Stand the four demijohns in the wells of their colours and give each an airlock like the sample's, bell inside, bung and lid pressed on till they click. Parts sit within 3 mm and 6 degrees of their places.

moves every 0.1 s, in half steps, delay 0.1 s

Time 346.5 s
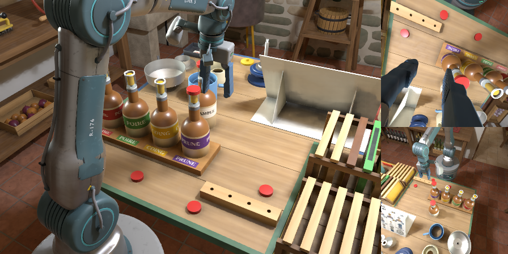C538 R510637463492600504411491545054e456548390

R568542436
R565544435
R566548437
R564552439
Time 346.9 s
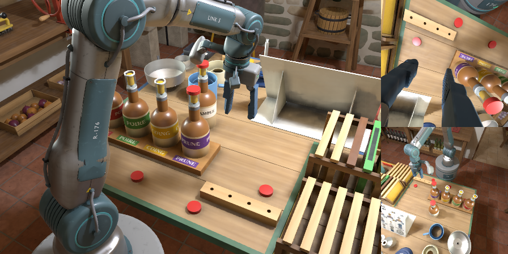C538 R526647449492600504411491545054e463550389

R559562445
R551572450
R542582459
R533588468
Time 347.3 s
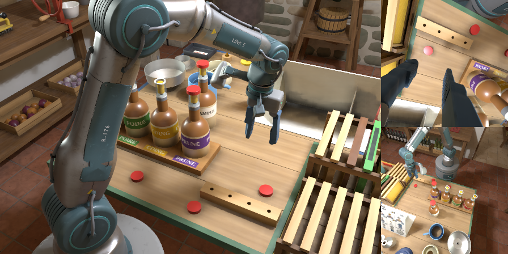C538 R539661438492600504411491545054e473553389

R520594478
R512596485
R505596491
R500590496
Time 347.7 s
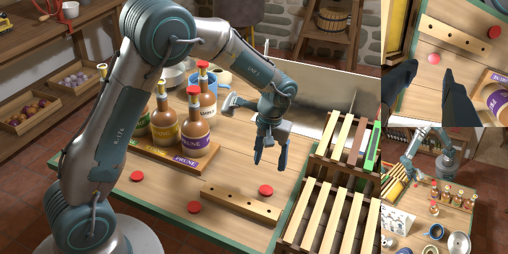C538 R545682432492600503411491545054e484560393

R498570498
R498546498
R498520500
R498504500
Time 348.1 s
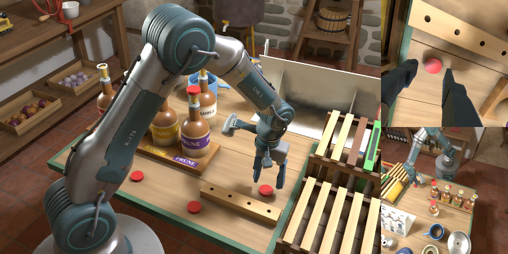C538 R545697432492600503411492545054e491566397

hold
hold
R500508498
R502520496
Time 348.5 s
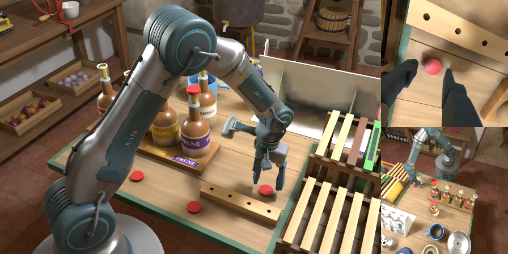C538 R545699432493600503411492545054e492566397

R502530496
R500532498
R498526498
R498516498500502498480
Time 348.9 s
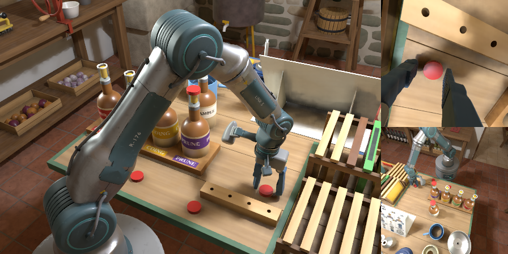C538 R545705432493600503411492545054e495570399

R500506498
hold
R500498498
R500498498502500500490
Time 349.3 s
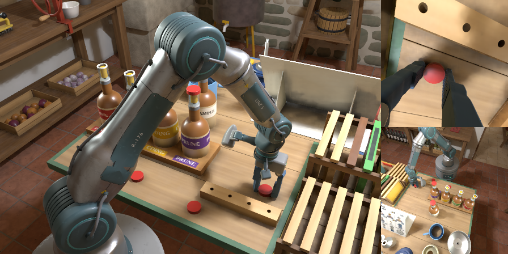C538 R546708432493600503411493545041e496571399

hold
R498494498
R498480498
R498464498
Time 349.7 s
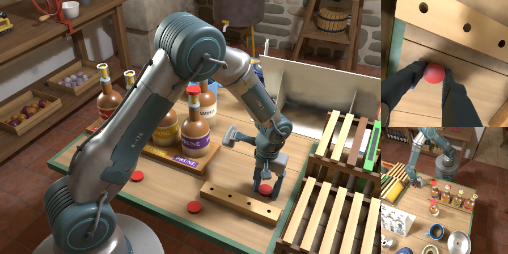C538 R546708432493600504411492545041e496571399

R498452498
R498452498
R498468498
hold
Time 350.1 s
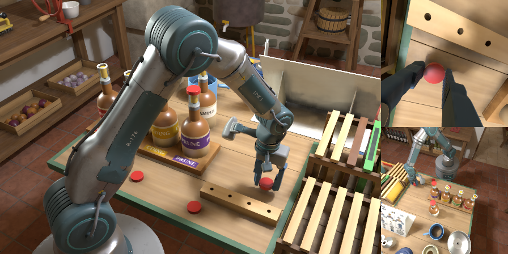C538 R546699432494600504411493545041e492566397

hold
hold
R498478498
R498454498
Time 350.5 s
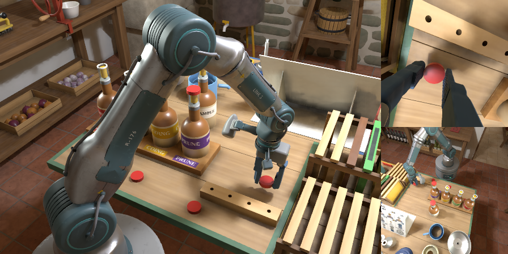C538 R546698432493600504411492545041e491566396

R498426498
R500406500
R498392500
R494390503498498502500
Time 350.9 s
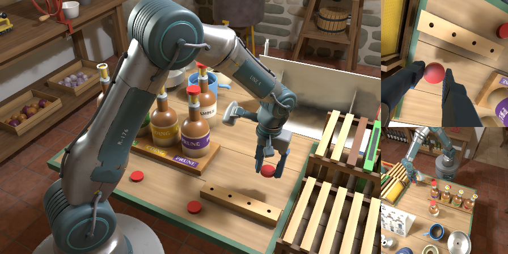C538 R546687432494600504411493545041e484560392

R489392509
R480396516
R465402528
R452410537
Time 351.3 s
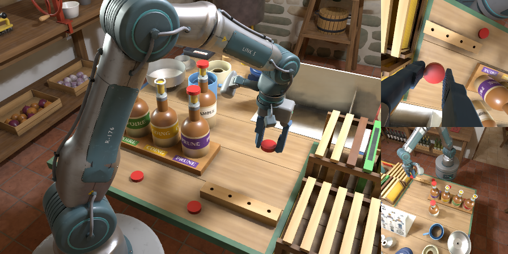C538 R544663433493600504411493545041e474554388

R439424549
R430438558
R424454562
R421464567
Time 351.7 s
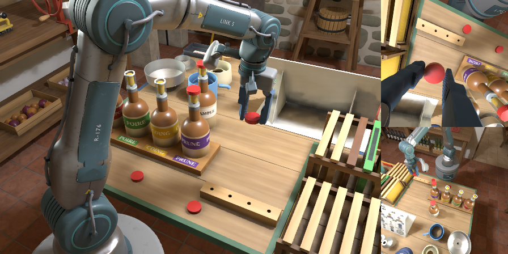C538 R531644444494600503411493545041e464550387

R419468567
R417470567
R417472567
R417472569
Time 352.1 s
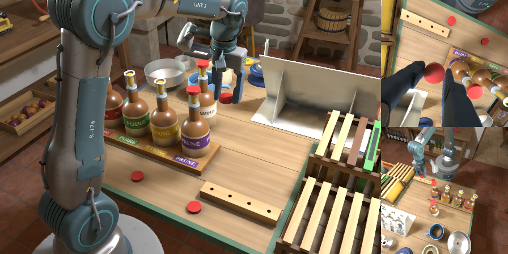C538 R514637459494600503411493545041e457548389

R419470569
R419470569
R417472567
R417474567
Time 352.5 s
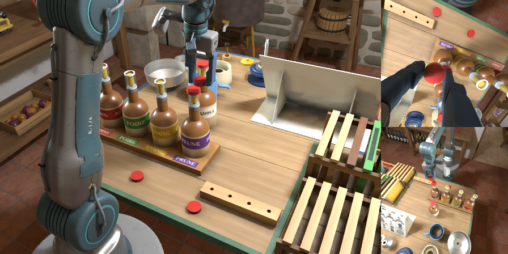C538 R497631474494600503411493545041e452548393

R417478569
R417484569
R422502565
R434522555
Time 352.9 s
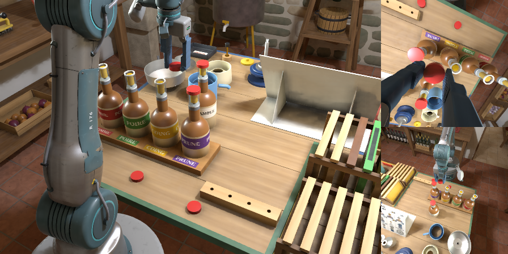C538 R479627489494600503411493545041e449550400

R455536535
R480536516
R494522503
hold
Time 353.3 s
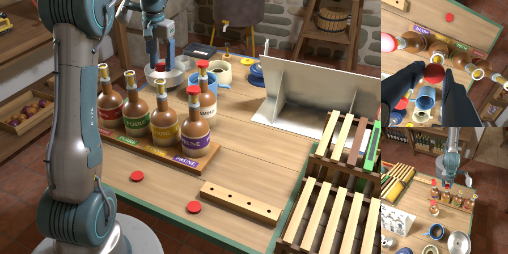C538 R469633498493600503411493545041e447552406

hold
hold
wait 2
R500500498
hold
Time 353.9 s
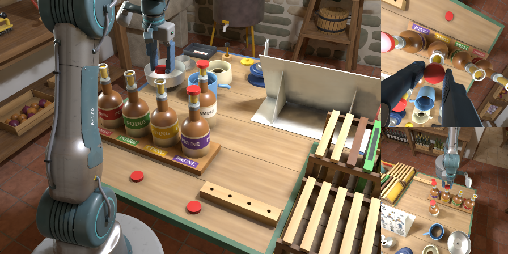C538 R469634498493600503411492545041e447552406

hold
hold
R495510487
R489522477
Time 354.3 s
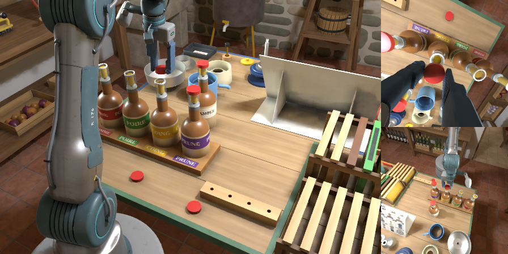C538 R469635498493600503411492545041e447553406

R489524477
R492522485
R495518492
R498516496
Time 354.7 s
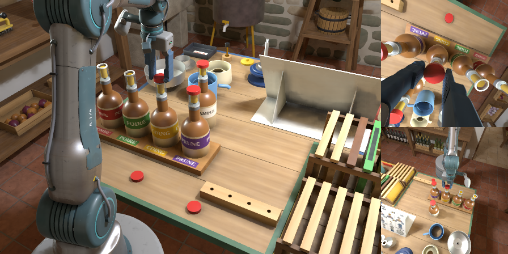C538 R467641494493600503411492545041e446551404

R500516498
R500516498
R500510498
hold
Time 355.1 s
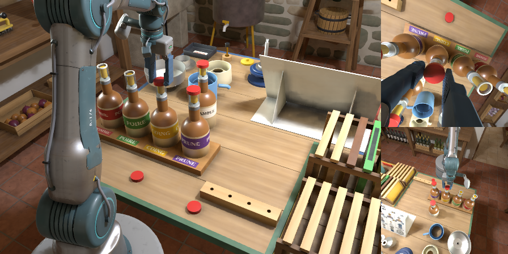C538 R467643494493600503411493545041e446552404

hold
R500500498
R500492498
R500490498
R500490496
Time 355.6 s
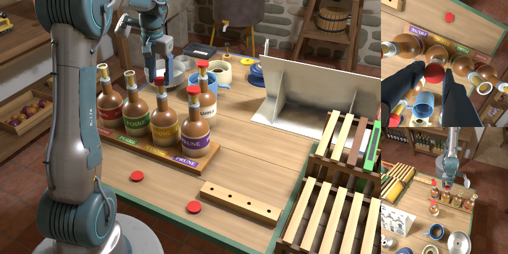C538 R467643494493600503411492545041e446552404

hold
hold
R500504498500500500505
R500508498500500500509
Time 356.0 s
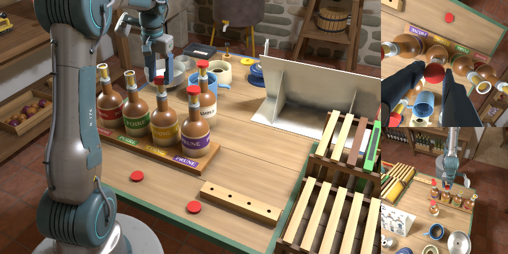C538 R467642494493600503411492545041e446551404

hold
hold
R498500498
R498500498500500500515
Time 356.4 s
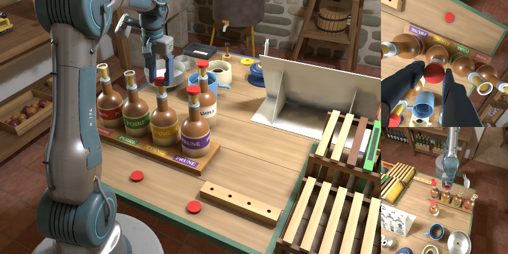C538 R467643494493600503411492545042e446552404

hold
R498498498500500500486
hold
hold
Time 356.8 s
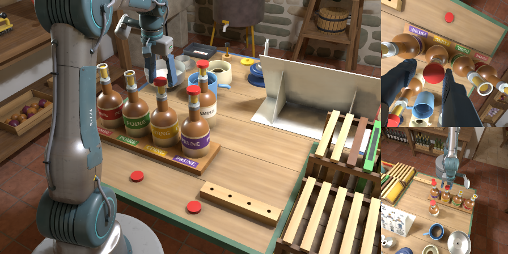C538 R467643494493600503411492545052e446552404

hold
R500498498500500500512
hold
hold
hold
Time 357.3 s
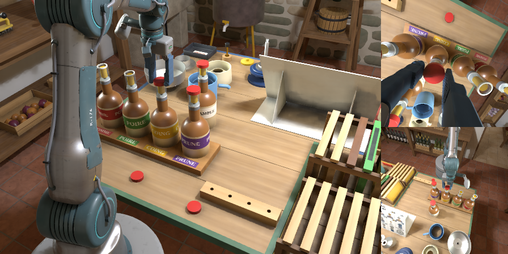C538 R467643494493600503411492545042e446552404

R500494498
R498478498
R496460496
R499442488
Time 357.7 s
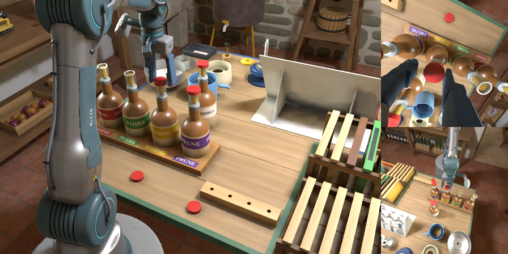C538 R467642494493600503411492545054e446551404

R505436475
R513462452
R519496432
R524530421
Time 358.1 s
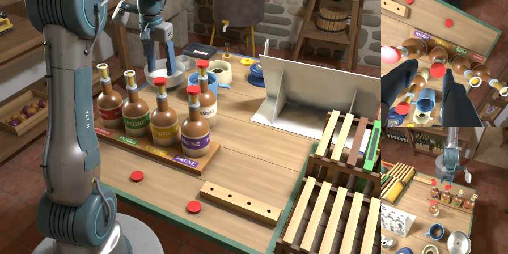C538 R468631489493600503411492545054e445549397

R525550417
R523564417
R521566419
R521566419
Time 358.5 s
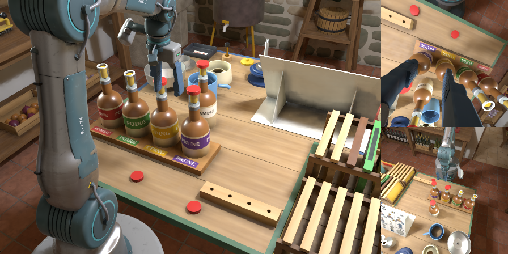C538 R473639474493600504411492545054e444546386

R521566419
R524568421
R524566421
R522566421
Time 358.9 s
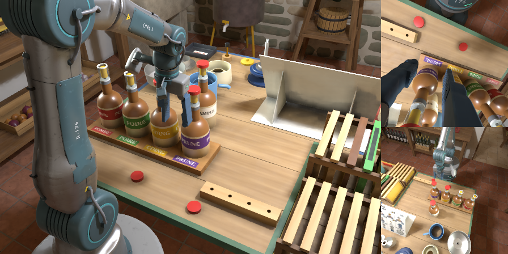C538 R479657455492600504411492545054e444544380

R521566419
R522568421
R522568421
R522570425
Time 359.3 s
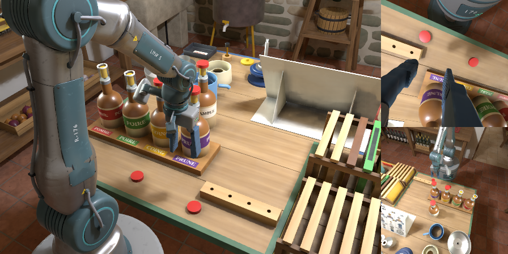C538 R484672438492600504411491545054e446544379

R520574427
R517578436
R515576448
R509562467
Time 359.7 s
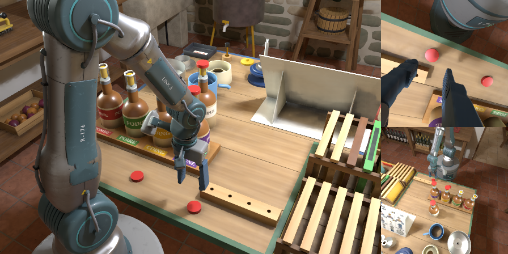C538 R488686424492600504411491545054e454546383

R504546481
R499522492
hold
R498498498
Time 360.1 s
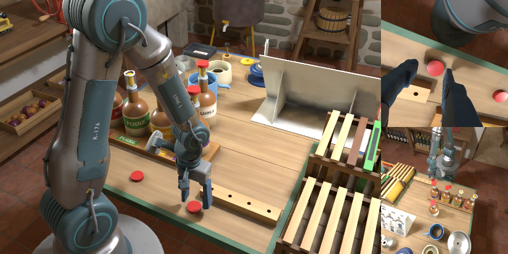C538 R490699418492600503411492545054e463550388

hold
R500500500
R498508502
R496520504
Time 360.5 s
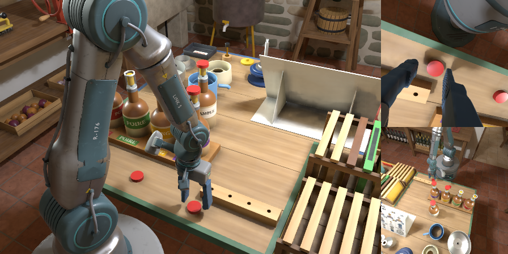C538 R490699418493600503411492545054e463550389

R494530505
R496532502
R498526498
R500516496502500498480
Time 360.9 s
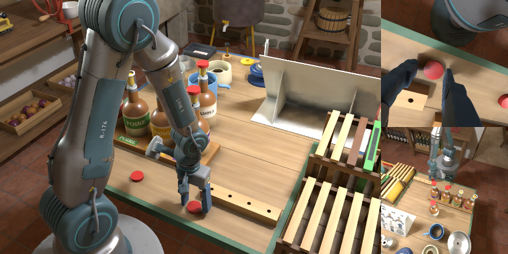C538 R490706419493600503411492545054e468553394

R500508498
R500500498
R500498498500500500500
hold
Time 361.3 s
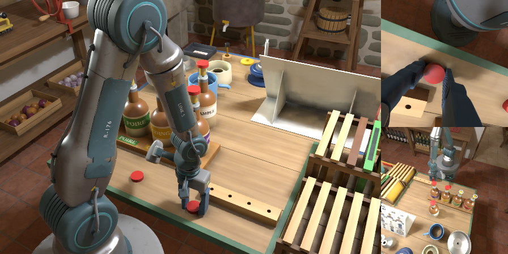C538 R490708419494600504411493545041e470554396

hold
R500498500500500500490
hold
R498488498
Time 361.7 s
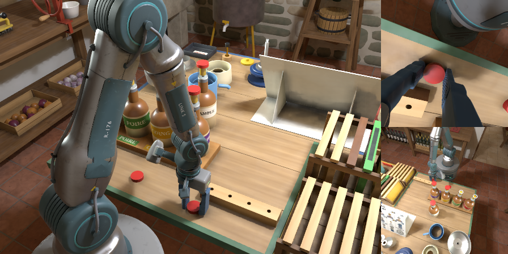C538 R490708419493600503411492545041e470554396

R498472498
R498458498
R498452498
R498460498
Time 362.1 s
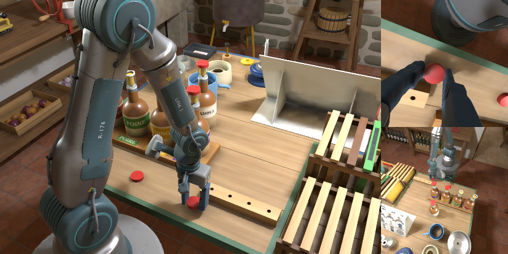C538 R490702419493600504411493545041e466552392

R498480498
hold
hold
hold
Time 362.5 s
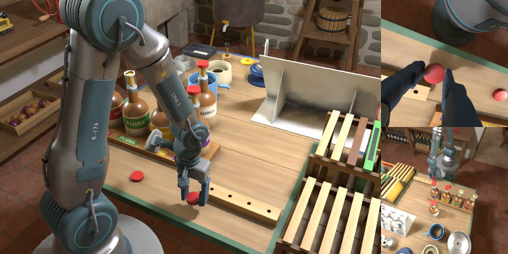C538 R490698419493600503411492545041e462549388

R494478503
R491458509
R476440523
R464430540
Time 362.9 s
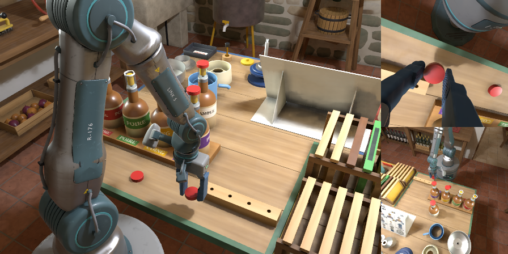C538 R489693420494600503411493545041e458548385

R454426555
R446430562
R443436566
R441440569
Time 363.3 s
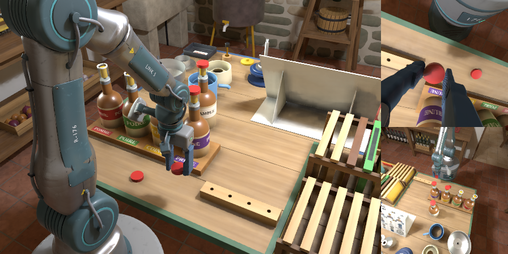C538 R480679431495600503411494545041e445544378

R439442571
R439442573502500504500
R444442574
R448442576
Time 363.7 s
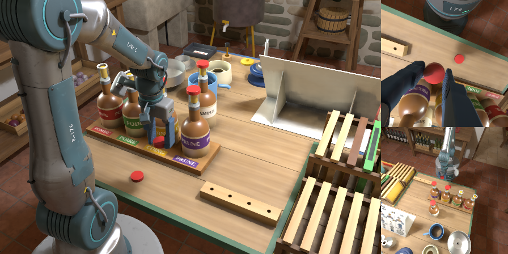C538 R467667446494600503411494545041e440544376

R452442580
R454442581
R461442583
R465442584
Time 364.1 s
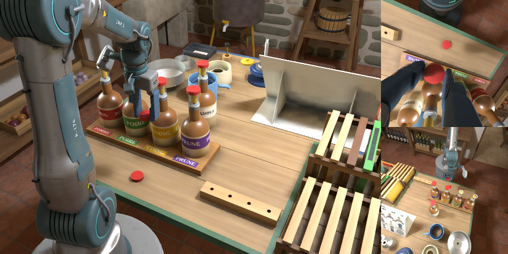C538 R457654463494600503411493545041e439544380

R469442586
R473442587
R475442589
R478444591
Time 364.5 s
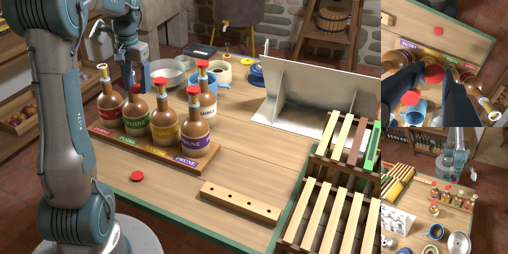C538 R449640484494600503411493545041e439546391

R478448591
R478454591
R479474587
R482496576
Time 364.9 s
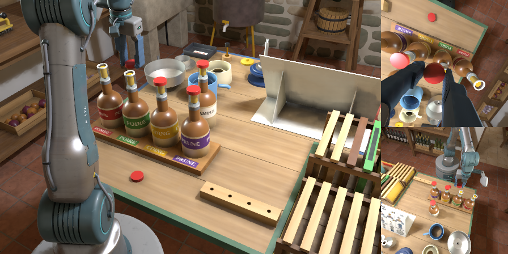C538 R444630504494600503411493545041e439552406

R489520549
R496530523
R498520504
hold
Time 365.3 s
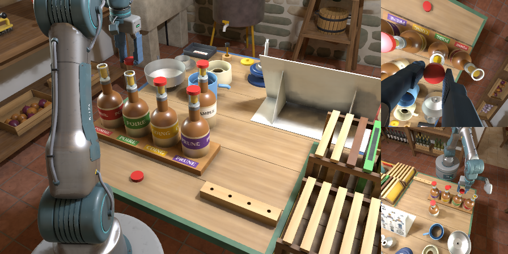C538 R442634514493600503411492545041e439558417

hold
hold
R497512488
R492526479
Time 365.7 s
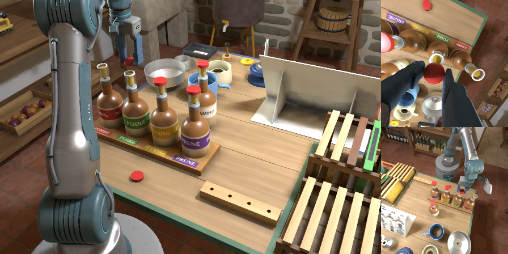C538 R442635514493600504411492545041e439558417

R492528479
R494522485
R497520492
R498518496
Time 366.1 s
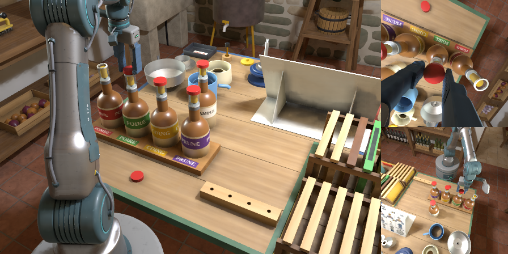C538 R441641510493600504411492545041e438556415

R500516498
R500514498
R500512498
hold
